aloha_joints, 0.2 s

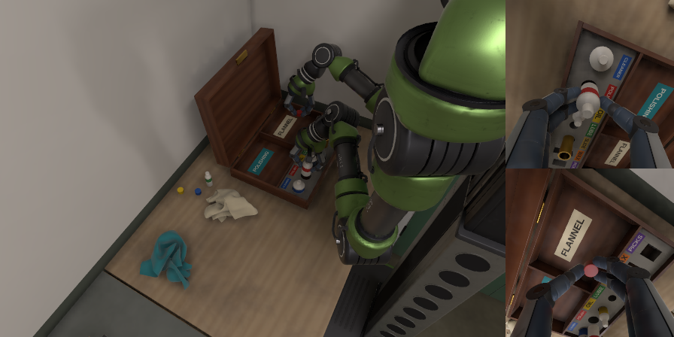R joints 18 -7 112 31 -80 129, 455 -281 111, 0 0 -100, -82 -57 0, 10, tips 0 -15 145, 12 13 146, -12 12 146. L joints -61 -1 103 -39 -90 -109, 335 -87 92, 0 0 -100, 97 26 1, 23, tips 0 20 145, 12 -20 147, -12 -19 146. Torso joints 736. Base. Camera 114 593 983, 33 -52 -79, -87 -49 -3
[-1.056, -0.016, 1.793, -0.678, -1.569, -1.897, 0.18, 0.000, 0.020, 0.145, 0.012, -0.020, 0.147, -0.012, -0.019, 0.146, 0.308, -0.126, 1.963, 0.546, -1.388, 2.254, 0.08, 0.000, -0.015, 0.145, 0.012, 0.013, 0.146, -0.012, 0.012, 0.146, 0.736, 0.000, 0.000, 0.000]

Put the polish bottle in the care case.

[-1.058, -0.019, 1.779, -0.676, -1.555, -1.884, 0.06, 0.000, 0.006, 0.140, 0.012, -0.008, 0.143, -0.012, -0.007, 0.142, 0.308, -0.126, 1.963, 0.546, -1.388, 2.254, 0.00, 0.000, -0.002, 0.140, 0.012, 0.000, 0.140, -0.012, 0.002, 0.141, 0.736, 0.000, 0.000, 0.000]
